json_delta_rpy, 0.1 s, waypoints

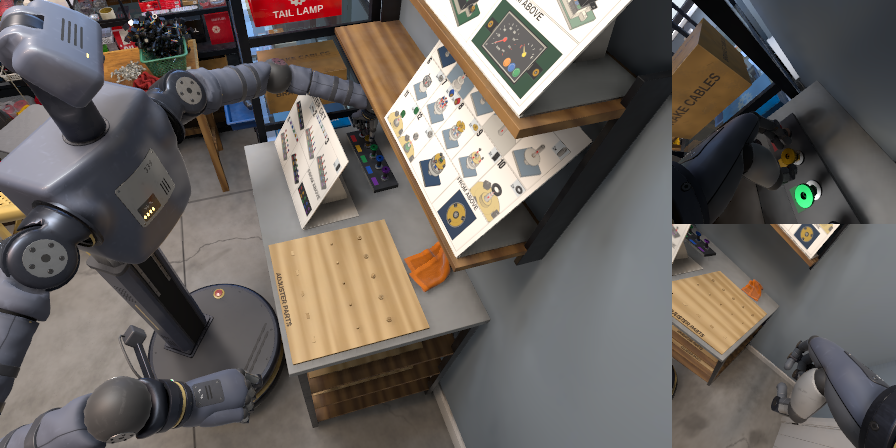R 441 -300 352, 0 0 -100, 76 65 0, 11, tips 17 28 107, 17 66 108, 6 43 74, -10 40 66, -21 39 60. L 417 698 70, 8 -12 -99, 55 -82 14, 30, tips 15 -25 124, 24 -69 125, 6 -69 125, -10 -40 66, -21 -39 59. Base. Camera 661 -401 1082, -19 55 -81, 95 31 -1

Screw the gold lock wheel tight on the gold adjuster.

{"right": {"position": {"x": 0.7, "y": 0.6, "z": -0.4}, "thumb": {"thumb_x": 0.0, "thumb_y": 0.1, "thumb_z": 0.0}, "index": {"index_x": -0.2, "index_y": -0.1, "index_z": -0.1}, "middle": {"middle_x": 0.0, "middle_y": 0.1, "middle_z": -0.8}, "ring": {"ring_x": -0.1, "ring_y": -0.1, "ring_z": 0.0}, "little": {"little_x": -0.4, "little_y": 0.0, "little_z": -0.7}}, "left": {"position": {"x": -0.5, "y": -1.1, "z": -4.0}, "rotation": {"roll": -0.1, "pitch": 0.3, "yaw": 8.8}, "thumb": {"thumb_x": 0.2, "thumb_y": -1.4, "thumb_z": 0.1}, "middle": {"middle_x": 0.0, "middle_y": 0.3, "middle_z": 0.0}, "ring": {"ring_x": -0.1, "ring_y": -0.2, "ring_z": -0.8}, "little": {"little_x": 0.4, "little_y": -0.1, "little_z": -0.8}}, "base": {"forward": 0.0, "left": 0.2, "turn_left": 0.0}}
